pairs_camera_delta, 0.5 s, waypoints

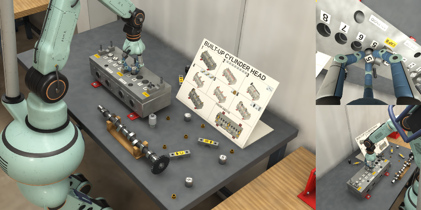R -102 -164 1824, -1 78 63, -62 -50 61, 24, tips 0 -18 146, 19 10 146, -18 10 146. Base. Camera 1988, 1 -78 -62

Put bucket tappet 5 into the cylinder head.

position x=+0 y=+5 z=+5 grip=-15 thumb thumb_x=+0 thumb_y=+11 thumb_z=-5 index index_x=-20 index_y=-5 index_z=-8 middle middle_x=+18 middle_y=-6 middle_z=-8 | base forward=+0 left=+0 turn_left=+0.0
